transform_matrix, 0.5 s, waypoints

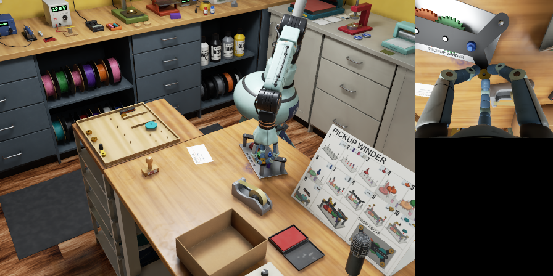R 116 -610 883, 0 0 -100, 50 -87 0, 19, tips 0 -16 146, 15 7 145, -14 13 146. Base. Camera 527 -1807 1824, -40 73 -56, 88 48 1
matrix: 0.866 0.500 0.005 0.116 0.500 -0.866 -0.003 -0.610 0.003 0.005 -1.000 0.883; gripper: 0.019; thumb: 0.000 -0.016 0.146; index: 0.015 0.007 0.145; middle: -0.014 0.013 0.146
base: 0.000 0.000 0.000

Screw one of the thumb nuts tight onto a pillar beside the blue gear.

matrix: 0.933 0.360 0.004 0.114 0.360 -0.933 -0.003 -0.610 0.003 0.004 -1.000 0.884; gripper: 0.004; thumb: 0.001 0.006 0.133; index: -0.017 0.000 0.125; middle: 0.010 -0.015 0.123
